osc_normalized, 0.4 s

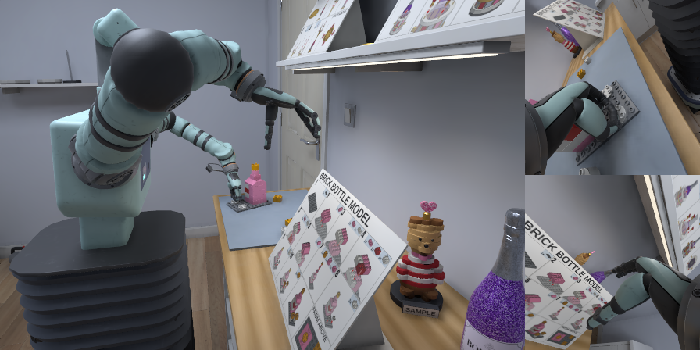R 414 -264 383, 16 -27 -95, 93 -27 23, 81, tips 13 -10 103, 18 89 104, 3 89 105. L 366 351 23, 0 1 -100, -36 93 1, 0, tips 14 -35 90, 16 -42 91, 5 -38 53. Base. Camera 228 -882 504, 19 94 -29, 98 -20 -2

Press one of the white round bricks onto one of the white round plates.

[-0.005, 0.001, 0.003, 0.000, 0.000, 0.000, -1.00, 0.000, 0.000, 0.000, 0.000, 0.000, 0.000, 0.000, 0.000, 0.000, -0.048, 0.036, 0.149, 0.000, 0.000, 0.000, 1.00, -0.007, 0.012, 0.013, -0.007, -0.013, 0.023, 0.000, 0.000, 0.000, 0.000, 0.000, 0.000]
